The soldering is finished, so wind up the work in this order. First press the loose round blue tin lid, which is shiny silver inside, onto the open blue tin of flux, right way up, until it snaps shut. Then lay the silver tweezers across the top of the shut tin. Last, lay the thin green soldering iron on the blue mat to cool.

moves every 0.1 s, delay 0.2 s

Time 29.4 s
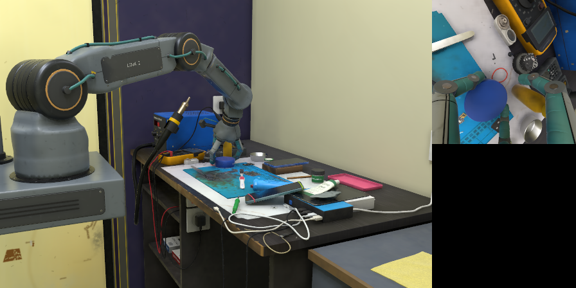C510 R504578626479588543557476578071t500454647i532518645m460525646e474489542

Rt500495500i505503501m495502500
Rt500492500i510506501m493503500
Rt500495500i511506500m495501500
Rt500498500i509505500m498500500
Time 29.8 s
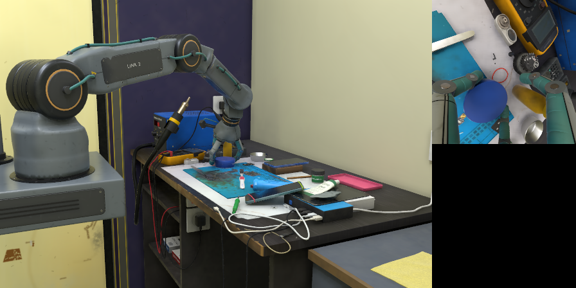C510 R504578626478588542557476578081t500448647i537521647m455527647e474490542

hold
Ri503502500
hold
hold
hold
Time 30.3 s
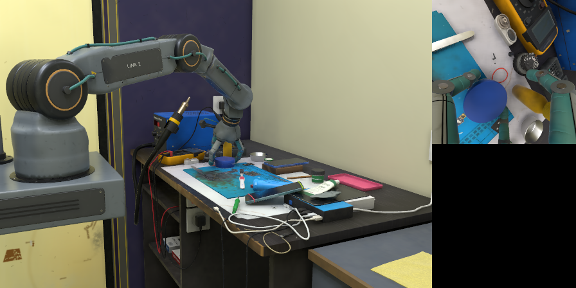C510 R504578626478588542557476578091t500446647i546527647m453527647e474490542

hold
R500498498
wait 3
R499494498
R499490498
R500485498
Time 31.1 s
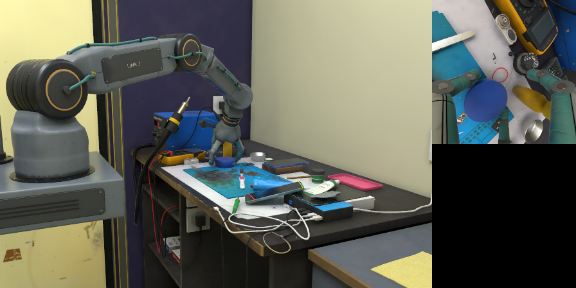C510 R504578625478588543557476578091t500446647i546527647m453527647e474489542

R500484498t500506500i495497500m505497500
R501484497499500499500t500512497i490494496m510494498
R502487495497500498500t500512496i490494496m510494497
R504491493496500498500t500511493i489494492m510494493
